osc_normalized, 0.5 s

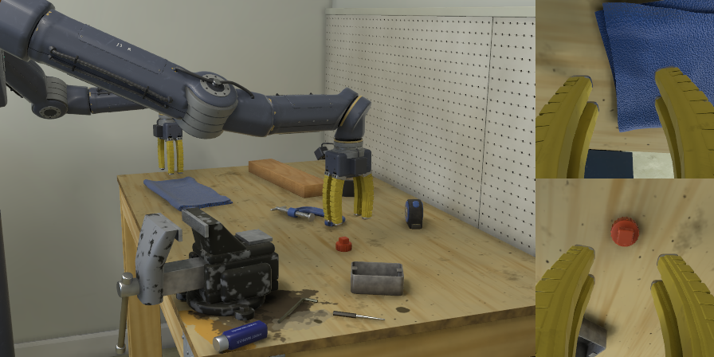R 751 -382 80, 2 0 -100, 100 -1 2, 57. L 633 403 46, 0 0 -100, -1 -100 0, 57. Camera -116 -1592 531, 47 85 -24, 88 -48 -1

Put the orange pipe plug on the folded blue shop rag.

[0.006, 0.079, -0.356, 0.000, 0.000, 0.000, -0.02, -0.003, -0.004, -0.214, -0.014, 0.001, 0.000, 0.29]
